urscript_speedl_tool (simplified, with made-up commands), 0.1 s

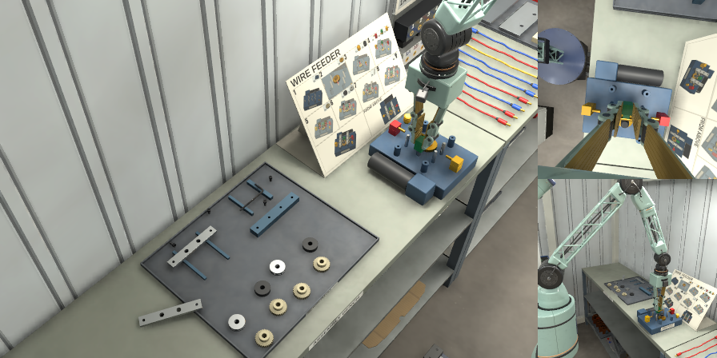R 383 1205 1178, 0 100 0, -72 0 70, 23. Base. Camera 2099, -2 76 65, 100 3 0

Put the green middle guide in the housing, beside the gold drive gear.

speedl(in_tool([-0.001, 0.001, 0.020, 0.00, 0.00, 0.00]), a=5)
rq_move(255)
set_base([0.000, 0.000, 0.00])
